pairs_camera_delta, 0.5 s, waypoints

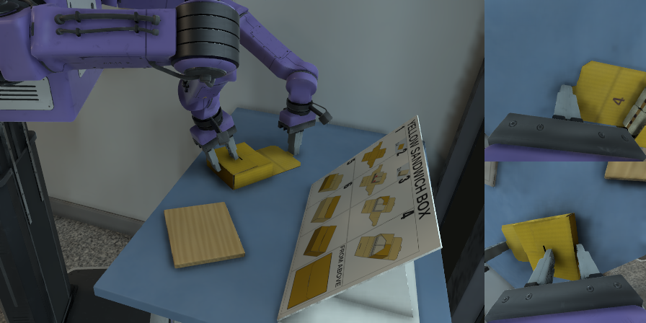R -45 -5 1029, 24 70 67, -79 54 -29, 44. L 147 -35 1166, -4 84 53, -82 28 -50, 0. Base. Camera 592, 5 -85 -53

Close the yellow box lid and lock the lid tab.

R: position x=+0 y=+2 z=+1 rotation rx=-0.1 ry=-0.1 rz=+0.2 | L: position x=+5 y=-5 z=+0 rotation rx=-0.4 ry=-0.3 rz=+0.5 | base forward=+0 left=+0 turn_left=+0.0
